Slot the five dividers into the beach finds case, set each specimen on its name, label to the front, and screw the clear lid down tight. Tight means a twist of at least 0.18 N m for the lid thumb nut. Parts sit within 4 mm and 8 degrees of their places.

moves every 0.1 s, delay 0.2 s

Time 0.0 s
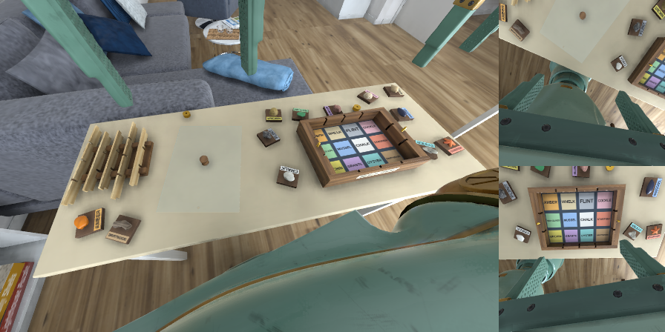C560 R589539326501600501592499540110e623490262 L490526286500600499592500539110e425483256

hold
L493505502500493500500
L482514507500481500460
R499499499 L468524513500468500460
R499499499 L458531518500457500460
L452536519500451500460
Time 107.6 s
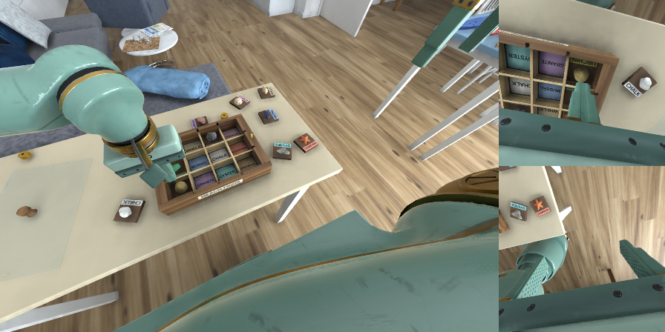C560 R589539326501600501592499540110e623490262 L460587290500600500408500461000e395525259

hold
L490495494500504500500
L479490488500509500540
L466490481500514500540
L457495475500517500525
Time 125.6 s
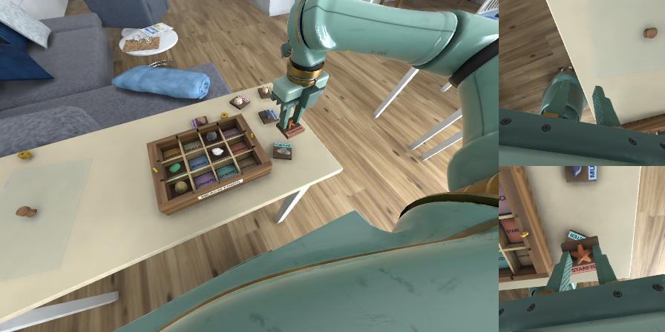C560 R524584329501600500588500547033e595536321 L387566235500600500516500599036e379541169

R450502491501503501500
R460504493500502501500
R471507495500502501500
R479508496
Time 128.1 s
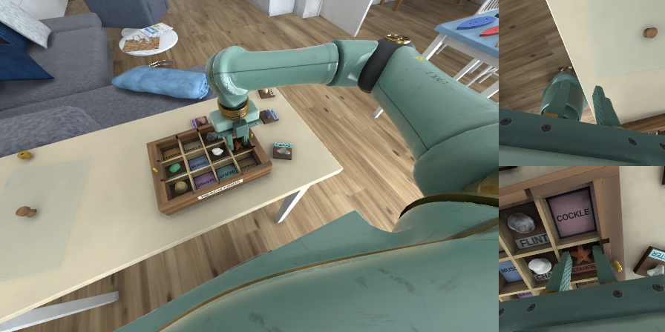C560 R495603325500600500592500540033e567546329 L387566235501600500516500599036e379541169

hold
R500500499500500500514
R500500499500500500504
hold
R500499500500500501500
R500498501
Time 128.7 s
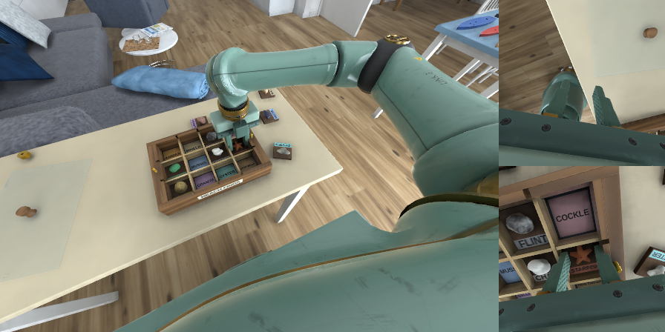C560 R495603325501600500592499540037e567546329 L387566235501600500516500599036e379541169

R501493500
R501487500
R500483500
R500480500500498500500e499491501
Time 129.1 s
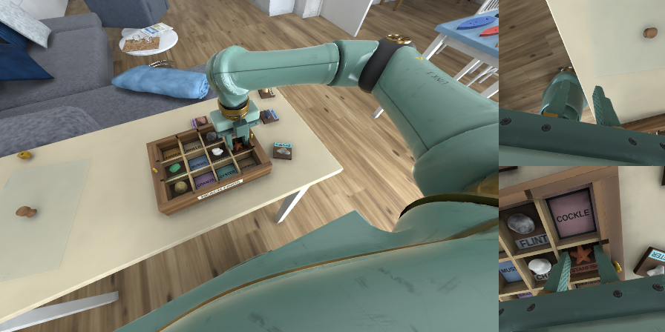C560 R495601325500600500592500540036e568544329 L387566235501600500516500599036e379541169

R496475503500486499500
R489470509500472499507
R475471521500458500500
R463477532500450500500
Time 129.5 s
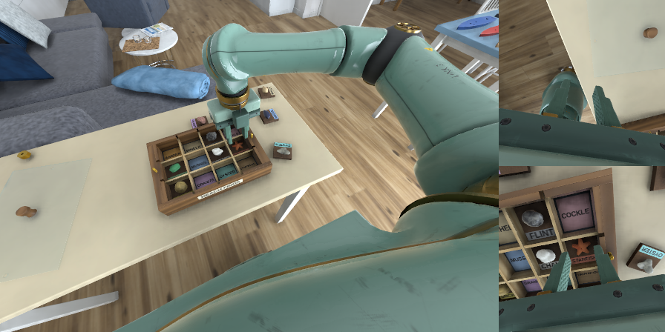C560 R494591327500600500585500552037e565539329 L387566235501600500516500599036e379541169

R455488538501446500500e449513496
R453496540501446500500e443519491
R458503536501452500500e445518486
R465508530502459500500
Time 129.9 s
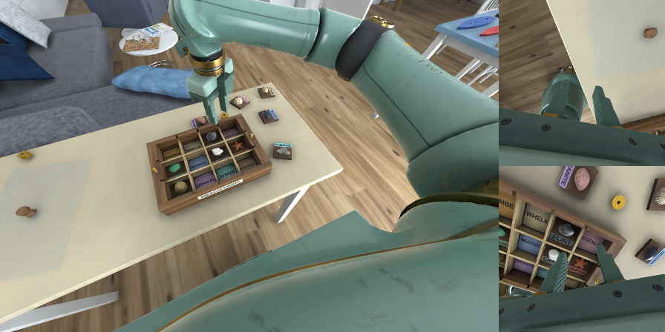C560 R478584340500600499528501596044e545543328 L387566235500600500516500599036e379541169

R476513521502467500500
R485516513502475500500
R493512507502487501500
R498504502502496501500
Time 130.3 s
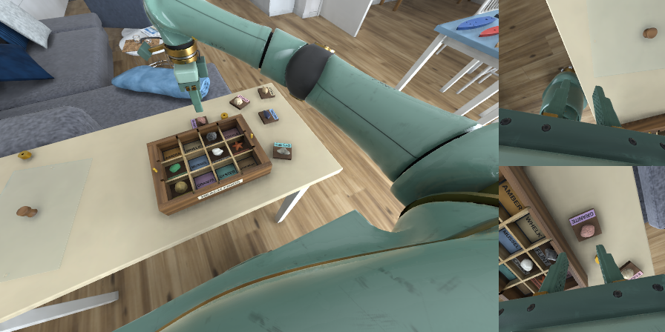C560 R466588352501600498472502596044e529548322 L387566235500600500516500599036e379541169

hold
R501500500
hold
hold
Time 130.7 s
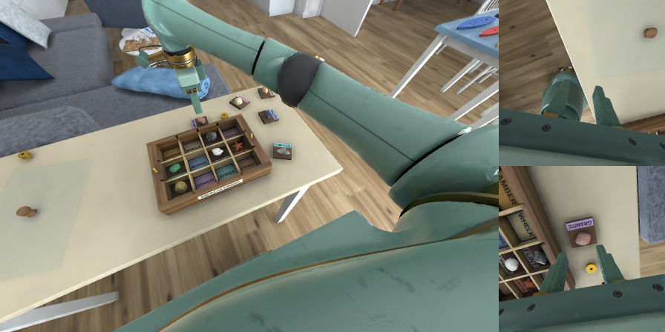C560 R465590353500600500465500594044e529549322 L387566235501600500516500599036e379541169

R500511501500501500500
R500522502500502500500
R500525501500502500500
R500522500500502500500
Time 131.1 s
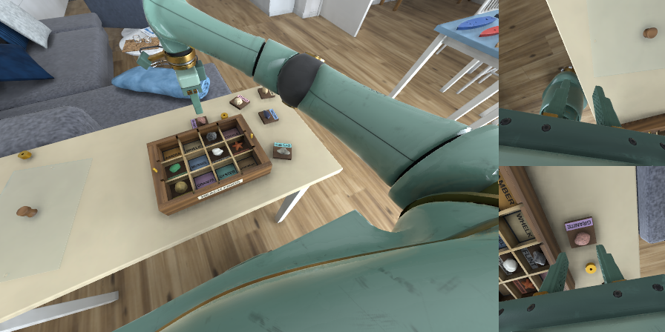C560 R465594353500600500466500594044e528551321 L387566235501600500516500599036e379541169

R500518500
R500515500
R501511500
R501508500
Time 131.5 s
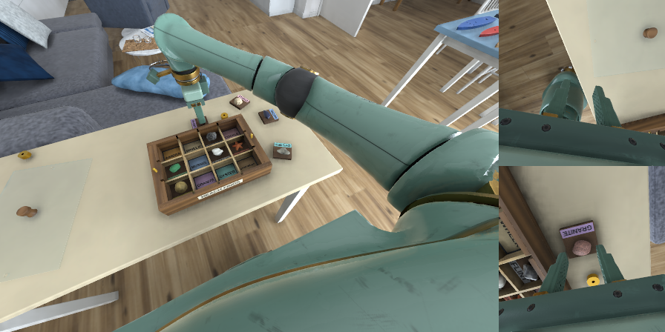C560 R465603353501600500468501595044e528555320 L387566235501600500516500599036e379541169

R501505500
hold
hold
hold
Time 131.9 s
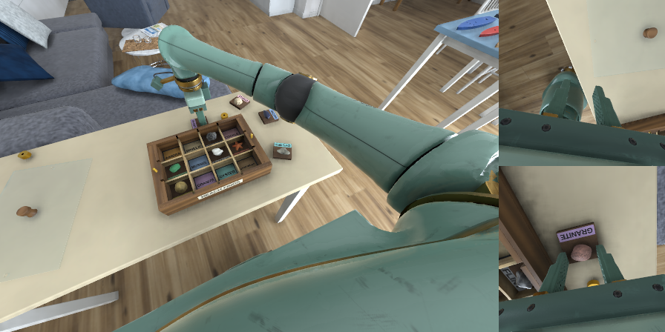C560 R465606353500600500468500595044e528557319 L387566235501600500516500599036e379541169

hold
hold
R500498499
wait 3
R501499500500500501460
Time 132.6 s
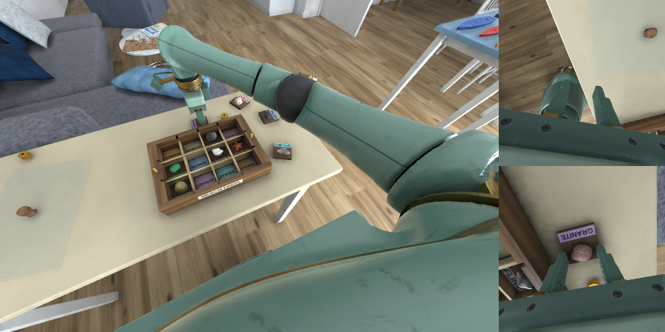C560 R465606353500600500468500595044e528557320 L387566235501600500516500599036e379541169

R501499500500500501460
R501500500500500500460
hold
R500499500
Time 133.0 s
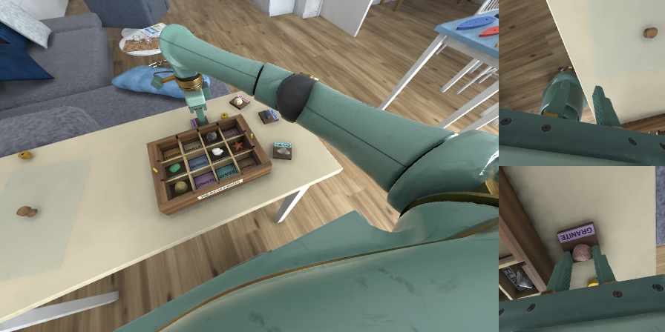C560 R465605353500600500468500595030e529557320 L387566235501600500516500599036e379541169

R500495500
R501487500
R501479499
R501479499
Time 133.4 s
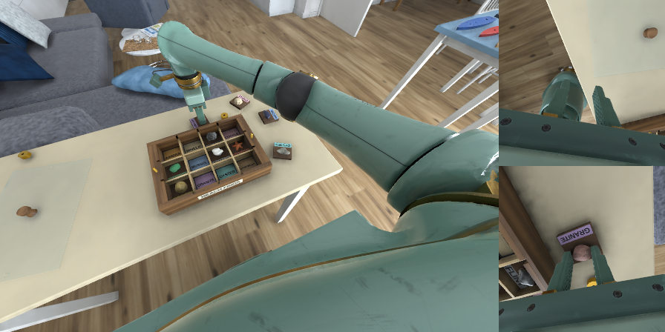C560 R465603353500600500468500595028e529555320 L387566235501600500516500599036e379541169

R500487499
hold
hold
hold
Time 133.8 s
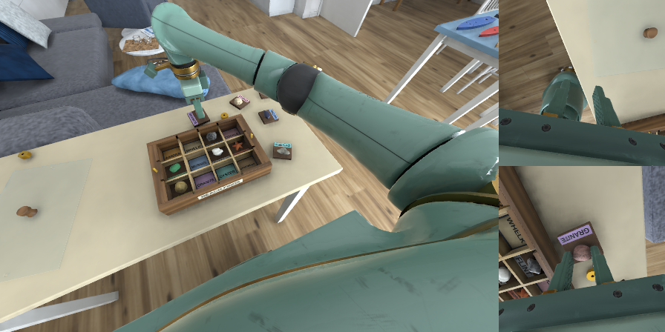C560 R465597353500600500468500595028e529552321 L387566235501600500516500599036e379541169

R502485494500491500500
R503471485500480500500
R506468467500471499500
R510476449500464499500
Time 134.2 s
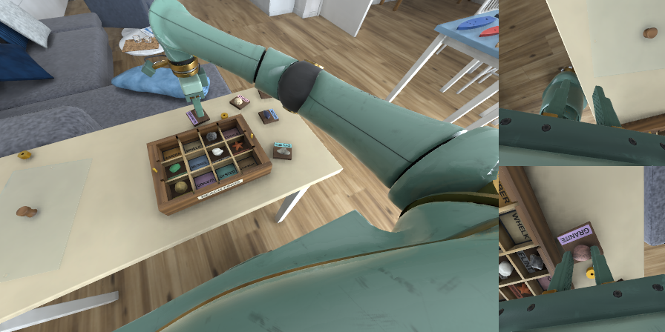C560 R466591351499600500456500590028e531551322 L387566235501600500516500599036e379541169

R512486437500460499500
R513494433499459498500
R513500433499459498500e508498503
R512502435499460498500
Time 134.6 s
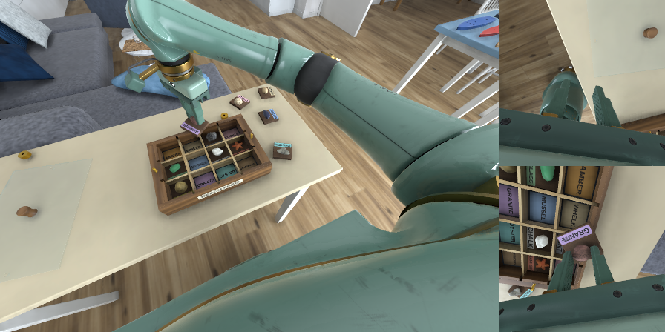C560 R469584327499600501415498553028e538550325 L387566235501600500516500599036e379541169

R511503444499466498500e498498500
R509504454498472499500e496499499
R506507466498479499500e496504498
R505508476499484499500e495509497
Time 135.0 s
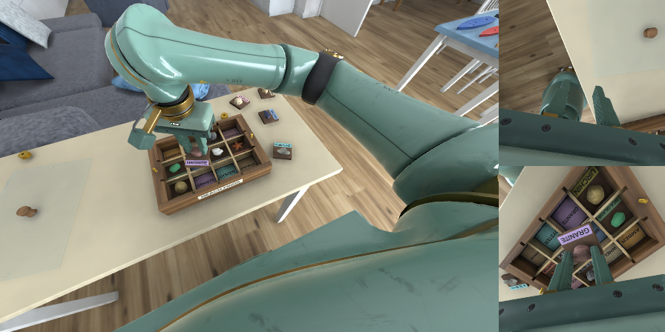C560 R473585304500600501400499506028e538549325 L387566235501600500516500599036e379541169

R503505487500491500500e497507498
R501502495
R500500499
hold
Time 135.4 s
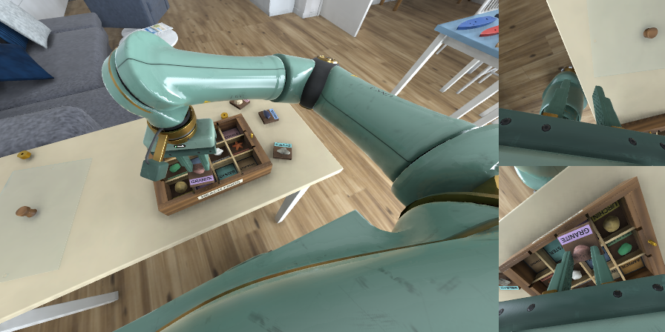C560 R474587297500600500400500491028e537552324 L387566235501600500516500599036e379541169

R500501500
R501508501505500498500
R501516502509500496500
R501519501507500497500
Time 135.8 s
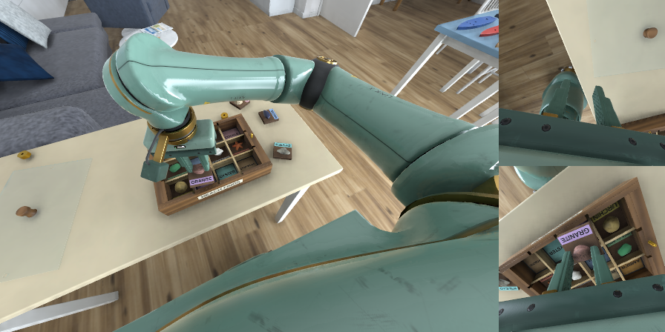C560 R474588297501600503400501491028e537552324 L387566235501600500516500599036e379541169

R500518499
R499512496
R498504494
R499504495495500502500
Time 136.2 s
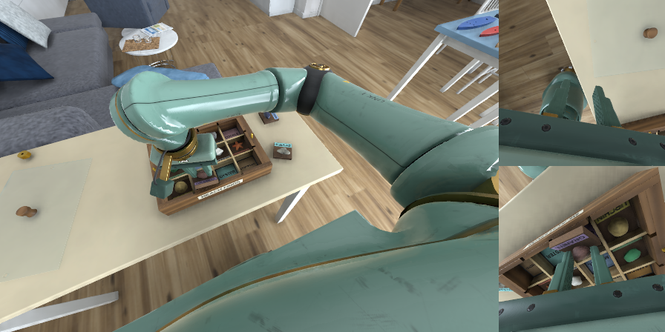C560 R474595297504600509400505492026e535555323 L387566235501600500516500599036e379541169

R499509497490499504500
R500513500492499504500
R501517500e508526493
R500520500
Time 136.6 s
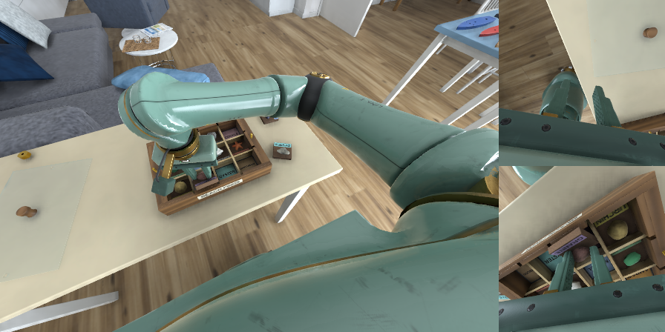C560 R473597297501600501400501492025e537560322 L387566235500600500516500599036e379541169

R500522499499499501500
R499522499
R499501501500500500500
hold
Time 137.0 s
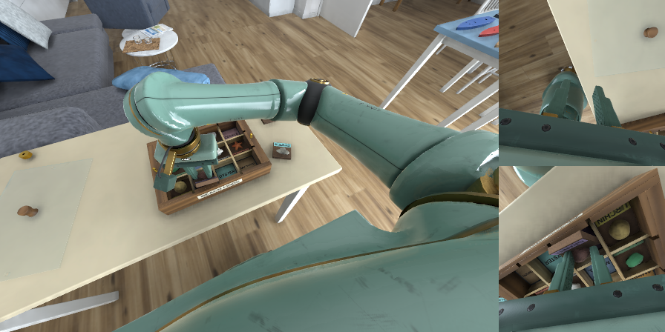C560 R473598298502600500400502492026e537561322 L387566236500600500516500599036e379541169

hold
hold
hold
R500501500
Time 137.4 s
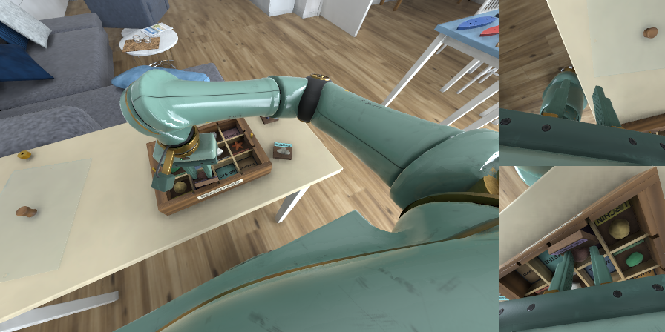C560 R473597298503600501400503492026e537559322 L387566235500600500516500599036e379541169

R500500500
R501499500
R501492500
R501482499499499502500
R501476499
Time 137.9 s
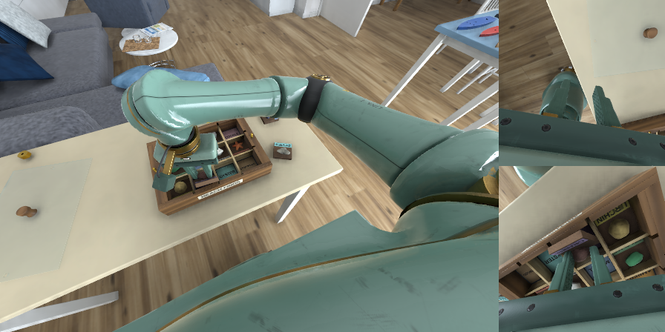C560 R474596297502600500400502493026e538559322 L387566235501600500516500599036e379541169

R501477498500499502500e500486503
R500486499
hold
hold
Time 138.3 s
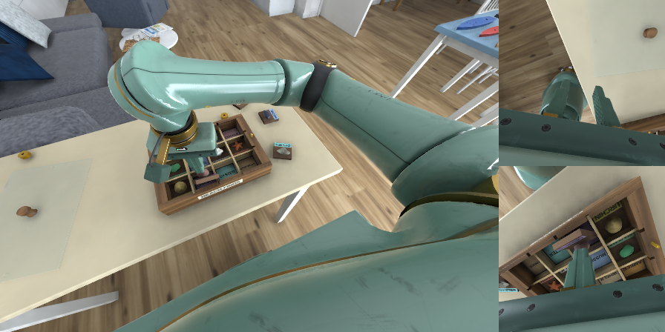C560 R474588297500600500400500491000e537553324 L387566235500600500516500599036e379541169

hold
hold
R501497499497498501540
R502494499494495502540
R504494499489491503540
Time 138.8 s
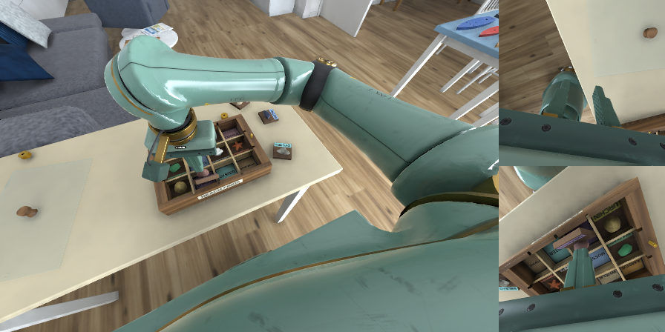C560 R474587297499600499400499490008e538553324 L387566235501600500516500599036e379541169

R505495498484487504534e514513501
R507496497480483505500e517515500
R508497497478482505500 L500500500
R507499497479484505500
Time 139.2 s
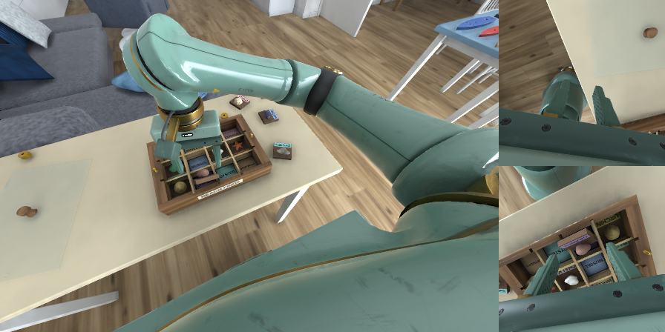C560 R476585296495597477404489474072e543558324 L387566235501600500516500599036e379541169

R506502498483486504500
R504502498488490503500e506505499
R503501499493494502500e505499502
hold
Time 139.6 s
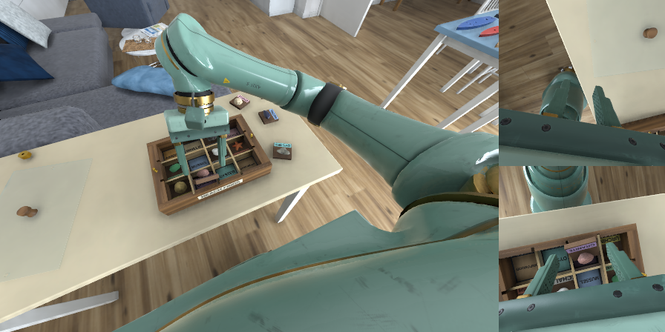C560 R478585296496588452412474459072e547564323 L387567235501600500516500599036e379541169

hold
hold
hold
R500505497500500499500
R499510495
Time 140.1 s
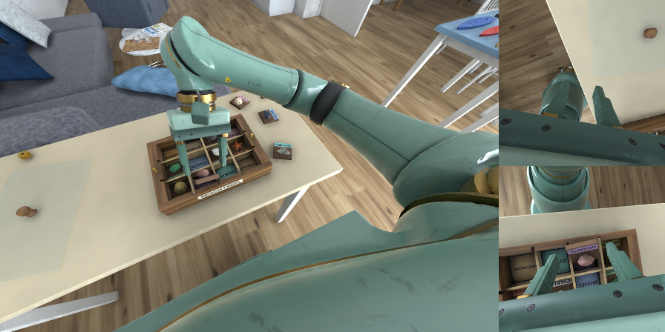C560 R478585296496587450413472458072e548563323 L387566235501600500516500599036e379541169

R499512493
R500511493
R500510494
R500508495
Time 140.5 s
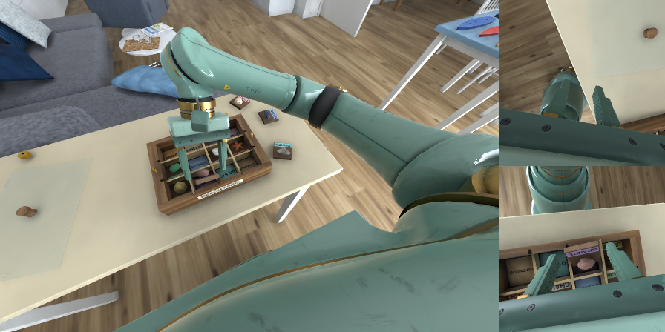C560 R478589293497586450413473458072e547567322 L387566235501600500516500599036e379541169

R500505496
hold
hold
hold
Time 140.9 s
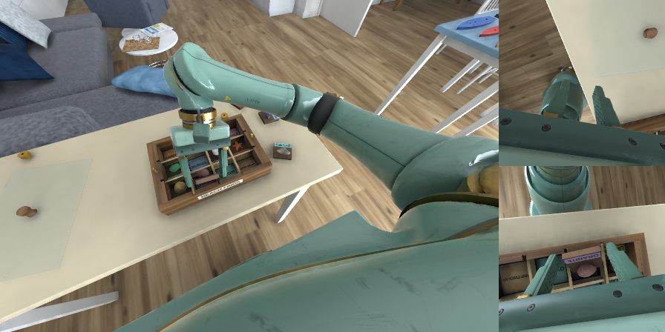C560 R478592292497587450413473458072e547569321 L387566235501600500516500599036e379541169

R501499500499500500460
R501499500499500500460
R500500500500500500460
R500500500500500500490
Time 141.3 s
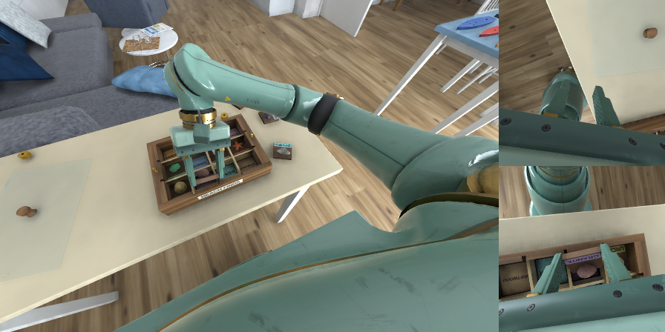C560 R478592292497586449413473458055e547569321 L387566235501600500516500599036e379541169

R501499500500500500490
R501498499500500500490
R502496498
R504494497
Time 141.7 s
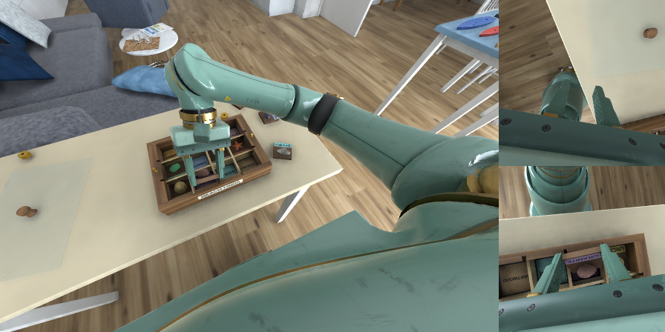C560 R478592292497586449413473459055e548569321 L387566235501600500516500599036e379541169

R505492496
R506490496
R507489495
R507488495
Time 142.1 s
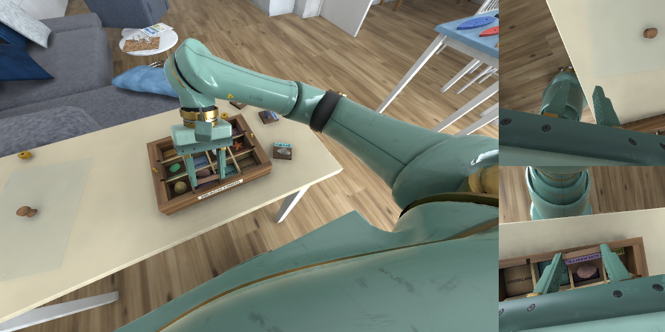C560 R480589290497586449413473458055e549567322 L387566235501600500516500599036e379541169

R506491496
R503495497
hold
hold
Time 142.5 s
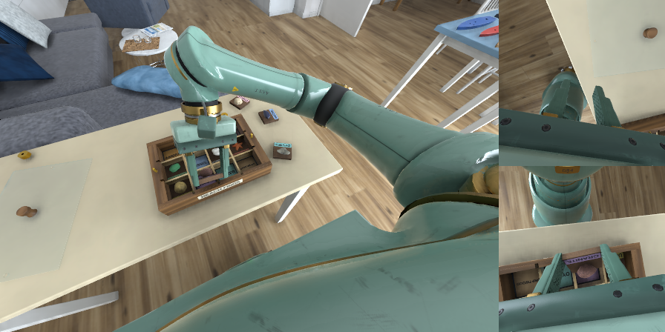C560 R482585289497586449413473459055e550564323 L387566235501600500516500599036e379541169

hold
R498498501503501500500
R497497502507502500500
R494498502512504500500
R492500503517505500500e489490501
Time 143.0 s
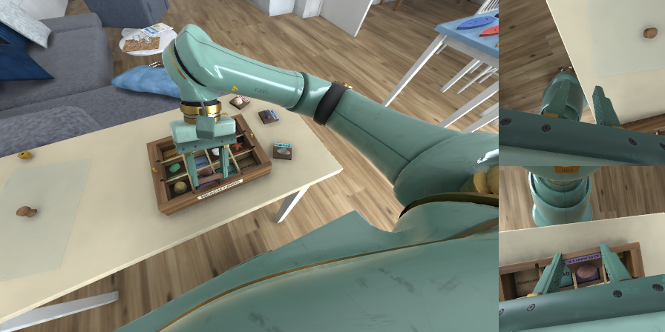C560 R481585289497588453413475458055e549563324 L387566235501600500516500599036e379541169

R490503504520506500500
R490505505522506500500
R491506504520506501500
R493506503516505501500
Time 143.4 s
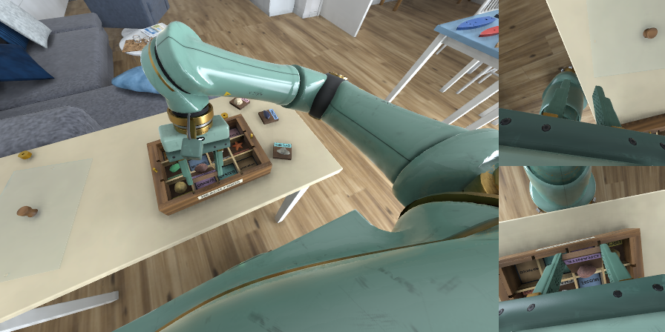C560 R477586291495598479409487460055e543558325 L387567235501600500516500599036e379541169

R496505502510503500500
R498503501506501500500
R499501501503501500500
R500500500
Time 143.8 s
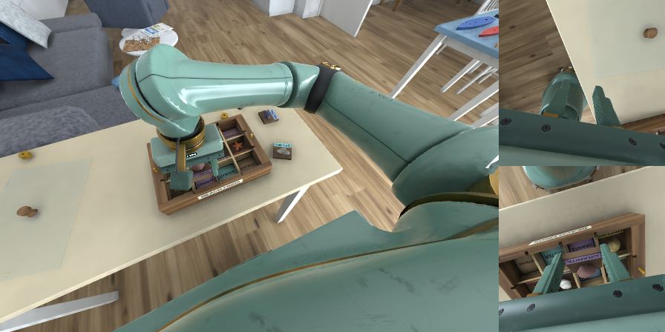C560 R475589292494600497407494463055e540554324 L387567235501600500516500599036e379541169

hold
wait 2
R500503499
R500508499
R500510499
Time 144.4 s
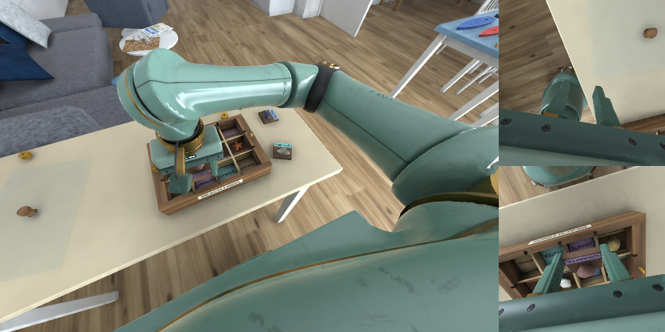C560 R475589292494600498407494464055e539555324 L387567235501600500516500599036e379541169

R501509500
R502506501
R504503501500499500500
R502505502501498499500
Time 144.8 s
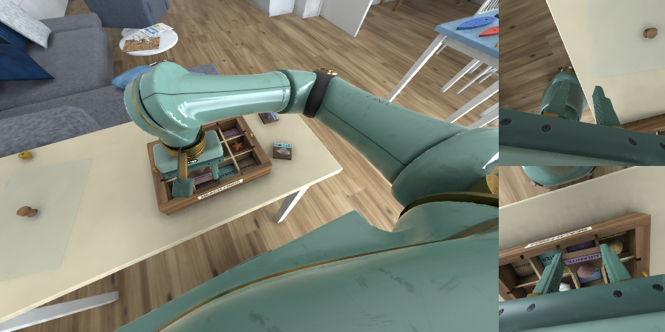C560 R475593292495600498407494464055e540558324 L387567235501600500516500599036e379541169

R500509502501498497500e496507497
R498511502502498496500
R498510501502498497500
R499507501
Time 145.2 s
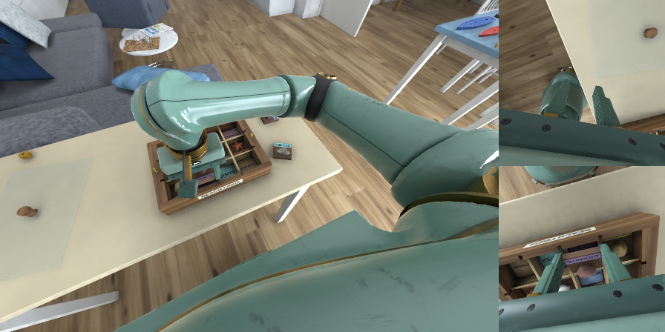C560 R475596293498600498408497461055e539560323 L387566235501600500516500599036e379541169

R500504501
R500502501
hold
hold
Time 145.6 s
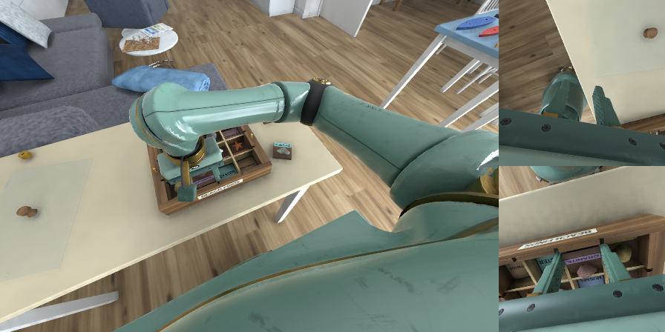C560 R475599293500600500408499460055e539561322 L387566235501600500516500599036e379541169

hold
R500500501500499500514
R500499501500499500508
R500499500500500500500
R500499499
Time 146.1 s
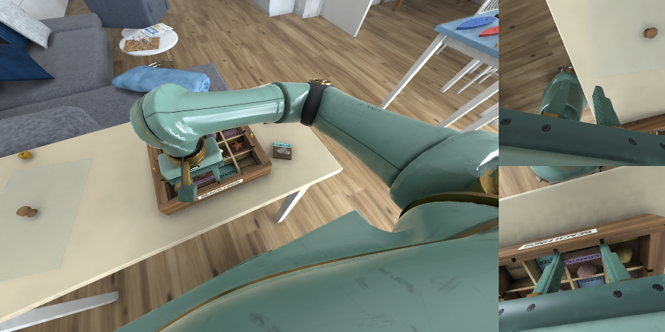C560 R475599293500600500408500460066e539561322 L387566235501600500516500599036e379541169

R500496499
R500490499
R501484500
R501480499
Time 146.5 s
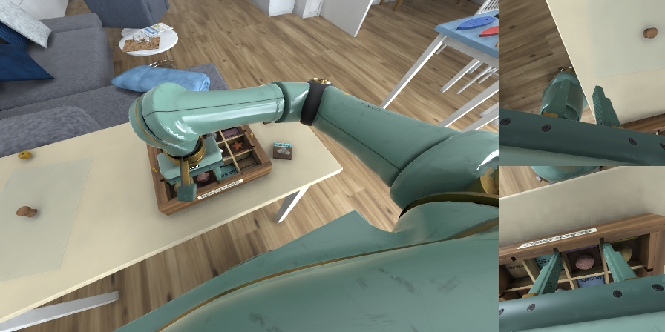C560 R475598293500600500408500460063e538559323 L387566235501600500516500599036e379541169

R501482500
R500490500
hold
hold
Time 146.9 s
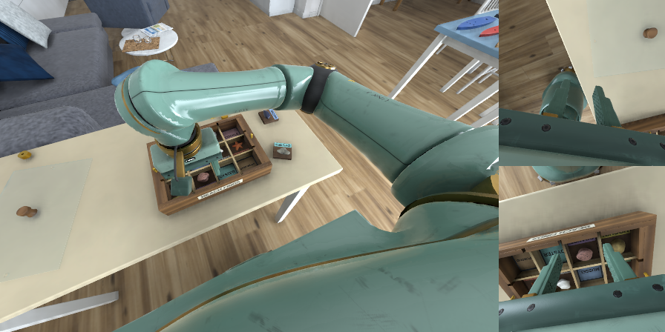C560 R475591293499600500408499460063e538553324 L387566235501600500516500599036e379541169

hold
hold
R506492508
R513484518500500500469
R523483532500501500500e530491509
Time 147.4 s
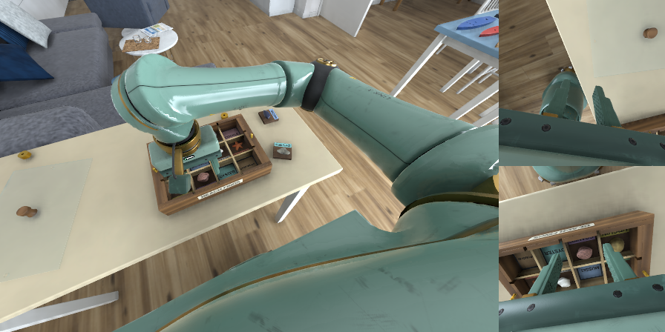C560 R475590293500600499408499460063e539552325 L387566235501600500516500599036e379541169

R529488544e540497508
R534494551500501499500e546499506
R536497553e547496504
R536499553500501500500
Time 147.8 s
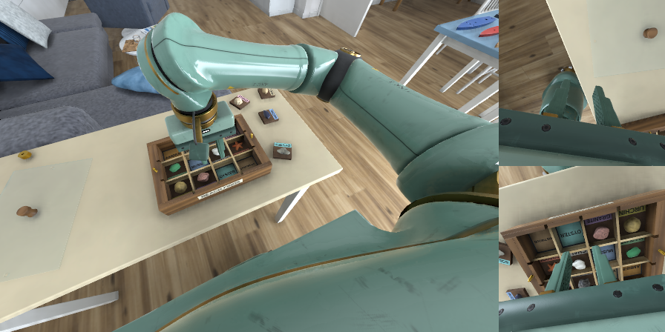C560 R485584309499600499408499461032e554550328 L387567235501600500516500599036e379541169

R535499554
R535500554501501500500
R535500554501501499500
R535503553501502499500e524500496
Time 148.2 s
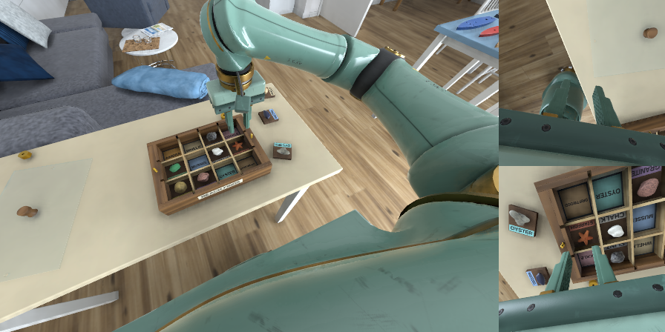C560 R501584331499600499408499462032e571551327 L387567235501600500516500599036e379541169

R533507550
R527512541501501500500
R520516531
R512519519
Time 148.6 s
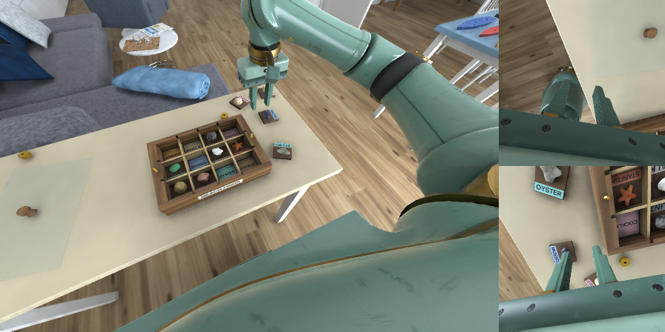C560 R516586353500600499407500463032e579552325 L387566235501600500516500599036e379541169

R505518510
R501512503
R500504500
hold
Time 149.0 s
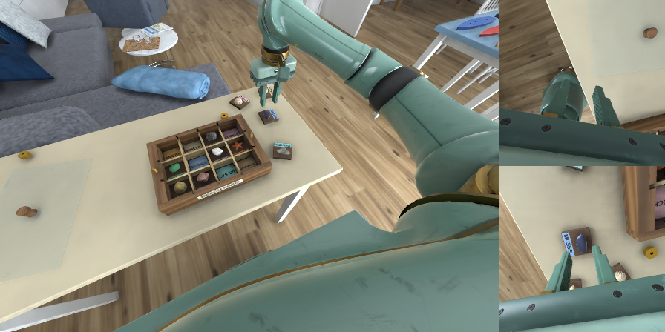C560 R521594360500600499407500464032e580558324 L387566235501600500516500599036e379541169

hold
R499511502500502500500
R499521504500504500500
R500523503
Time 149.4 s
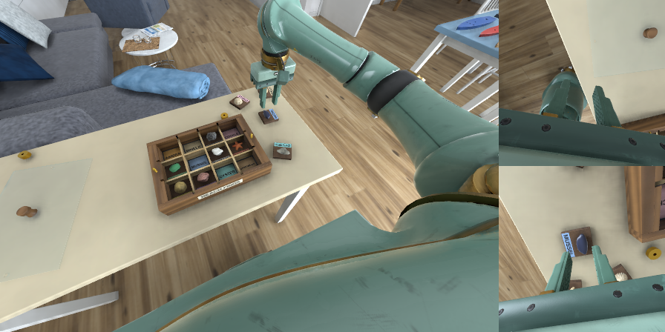C560 R520594360500600500407500464032e579559324 L387566235501600500516500599036e379541169

R500519501
R500514499
R500510499
R500506500
